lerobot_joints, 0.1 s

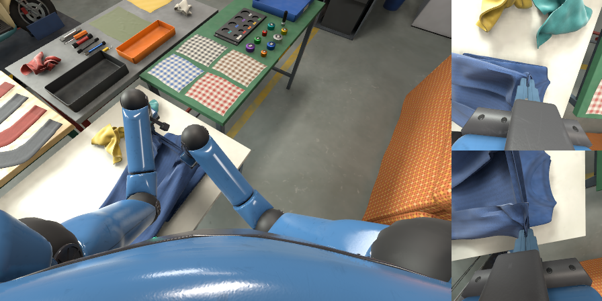R joints -44 15 102 -1 -104 -11, 424 115 973, 16 14 -98, 81 -58 5, 5. L joints 8 17 99 -7 -105 45, 555 304 974, 17 13 -98, 82 -58 6, 4. Torso joints 759. Base. Head 0 62. Camera 95 0 1666, 47 0 -88, 0 -100 0
{"right_j1.pos": -44.2, "right_j2.pos": 14.8, "right_j3.pos": 101.8, "right_j4.pos": -0.7, "right_j5.pos": -104.2, "right_j6.pos": -11.0, "right_grip.pos": 5, "left_j1.pos": 7.6, "left_j2.pos": 16.7, "left_j3.pos": 99.3, "left_j4.pos": -6.7, "left_j5.pos": -105.2, "left_j6.pos": 45.2, "left_grip.pos": 4, "t1.pos": 758.9, "forward.pos": 0.0, "left.pos": 0.0, "turn_left.pos": 0.0, "pan.pos": 0.0, "tilt.pos": 61.8}

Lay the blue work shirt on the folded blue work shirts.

{"right_j1.pos": -41.8, "right_j2.pos": 16.2, "right_j3.pos": 97.0, "right_j4.pos": 0.8, "right_j5.pos": -103.2, "right_j6.pos": -13.4, "right_grip.pos": 0, "left_j1.pos": 6.6, "left_j2.pos": 19.2, "left_j3.pos": 92.6, "left_j4.pos": -6.6, "left_j5.pos": -103.7, "left_j6.pos": 46.7, "left_grip.pos": 0, "t1.pos": 758.9, "forward.pos": 0.2, "left.pos": -0.1, "turn_left.pos": 0.0, "pan.pos": 0.0, "tilt.pos": 61.8}
